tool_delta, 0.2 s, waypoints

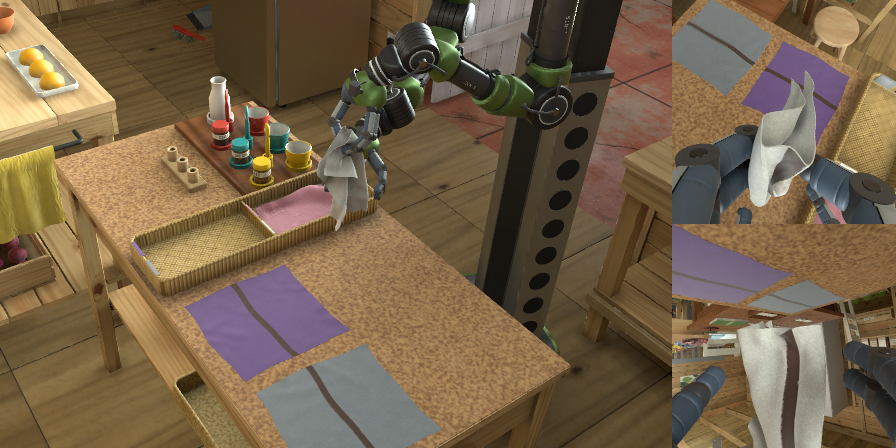R 72 990 1399, -11 40 -91, 99 0 -12, 89, tips 0 -54 146, 12 52 147, -12 52 147. L 47 840 1324, -30 85 -44, -87 -5 50, 0, tips 0 3 141, 12 -6 144, -12 -8 145. Base. Camera 1183, 2 61 79, 100 -3 0

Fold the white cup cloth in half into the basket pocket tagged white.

R493499533500500500501t500499500i500500500m500500500 L500500500500498499500t500489494i500510495m500512495 B500501500
